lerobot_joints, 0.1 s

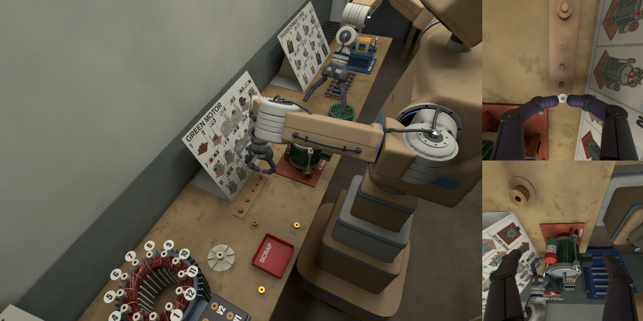R joints 108 45 -112 131 -42 3 1, 312 -117 181, 5 54 -84, -100 9 0, 126, tips 0 -75 146, 0 74 147. L joints 95 10 -125 76 -58 11 -17, 438 173 33, 0 0 -100, 100 8 0, 10, tips 0 14 130, 0 -13 130. Torso joints 540. Base. Camera 124 745 862, 38 -54 -76, -87 -48 -9
{"right_j1.pos": 107.9, "right_j2.pos": 45.2, "right_j3.pos": -112.0, "right_j4.pos": 131.4, "right_j5.pos": -41.9, "right_j6.pos": 2.6, "right_j7.pos": 1.0, "right_grip.pos": 100, "right_thumb_x.pos": 0.0, "right_thumb_y.pos": -74.8, "right_thumb_z.pos": 145.8, "right_index_x.pos": 0.0, "right_index_y.pos": 74.1, "right_index_z.pos": 146.7, "left_j1.pos": 94.8, "left_j2.pos": 9.8, "left_j3.pos": -124.6, "left_j4.pos": 76.4, "left_j5.pos": -57.5, "left_j6.pos": 11.2, "left_j7.pos": -16.6, "left_grip.pos": 8, "left_thumb_x.pos": 0.0, "left_thumb_y.pos": 13.8, "left_thumb_z.pos": 129.8, "left_index_x.pos": 0.0, "left_index_y.pos": -13.0, "left_index_z.pos": 130.0, "t1.pos": 540.0, "forward.pos": 0.0, "left.pos": 0.0, "turn_left.pos": 0.0}

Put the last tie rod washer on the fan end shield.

{"right_j1.pos": 107.9, "right_j2.pos": 45.2, "right_j3.pos": -112.0, "right_j4.pos": 131.4, "right_j5.pos": -41.9, "right_j6.pos": 2.6, "right_j7.pos": 1.0, "right_grip.pos": 100, "right_thumb_x.pos": 0.0, "right_thumb_y.pos": -74.7, "right_thumb_z.pos": 145.8, "right_index_x.pos": 0.0, "right_index_y.pos": 73.6, "right_index_z.pos": 146.8, "left_j1.pos": 95.1, "left_j2.pos": 9.9, "left_j3.pos": -124.5, "left_j4.pos": 76.8, "left_j5.pos": -57.7, "left_j6.pos": 11.3, "left_j7.pos": -16.4, "left_grip.pos": 0, "left_thumb_x.pos": 0.0, "left_thumb_y.pos": 10.9, "left_thumb_z.pos": 128.4, "left_index_x.pos": 0.0, "left_index_y.pos": -8.4, "left_index_z.pos": 127.8, "t1.pos": 540.1, "forward.pos": 0.0, "left.pos": -0.1, "turn_left.pos": 0.0}
